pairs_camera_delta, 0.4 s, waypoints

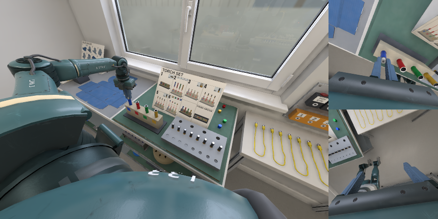R 481 73 56, 0 72 70, 79 43 -44, 110. L -226 -82 693, -1 72 69, 96 20 -20, 13. Base. Head 38 44. Camera 591, 0 -72 -70

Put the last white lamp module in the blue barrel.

R: position x=+0 y=+0 z=+0 | L: position x=+0 y=+0 z=+0 grip=+15 | base forward=+0 left=+0 turn_left=+0.0 | head pan=-0.1 tilt=+0.0
